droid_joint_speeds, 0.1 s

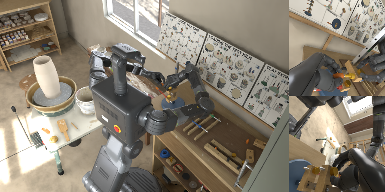R joints 75 16 -72 71 113 -81 -108, 469 51 192, 22 40 -89, -87 49 1, 22, tips 15 28 124, 24 66 126, 6 64 126, -10 40 64, -21 39 58. L joints 74 56 -102 88 1 30 145, 491 141 162, -23 -90 -36, -97 25 0, 8, tips 15 -35 125, 23 -59 125, 6 -57 125, -10 -43 56, -22 -41 51. Torso joints 380. Base. Camera -613 -739 1315, 54 51 -67, 69 -72 0

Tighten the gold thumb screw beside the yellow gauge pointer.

[0.00, -0.03, 0.00, -0.08, -0.01, -0.05, -0.09, 0.95, 0.001, 0.020, 0.000, 0.001, 0.016, 0.001, 0.000, -0.034, 0.001, 0.000, 0.000, 0.000, 0.000, 0.000, 0.000, 0.00, 0.00, 0.00, 0.00, 0.00, 0.00, 0.00, 1.00, 0.000, 0.000, 0.000, 0.000, 0.000, 0.000, 0.000, 0.000, 0.000, 0.000, 0.000, 0.000, 0.000, 0.000, 0.000, 0.000, 0.000, 0.000, 0.00]
